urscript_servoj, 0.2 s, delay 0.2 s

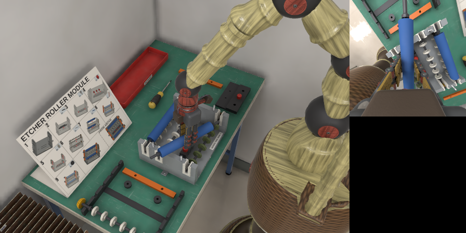R joints -14 1 40 111 -1 29 -48, 439 97 172, 0 -1 -100, 88 -47 0, 34. Torso joints 361. Base. Camera 95 818 1232, 31 -57 -76, -88 -48 0
servoj([-0.2363, 0.0147, 0.6924, 1.9308, -0.0134, 0.5033, -0.8349])
rq_move(189)
set_torso([0.361])
set_base([0.000, 0.000, 0.0000])

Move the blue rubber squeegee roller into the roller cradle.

servoj([-0.3525, 0.0932, 0.6660, 1.8332, -0.0084, 0.5497, -0.4112])
rq_move(207)
set_base([0.000, 0.000, 0.0004])
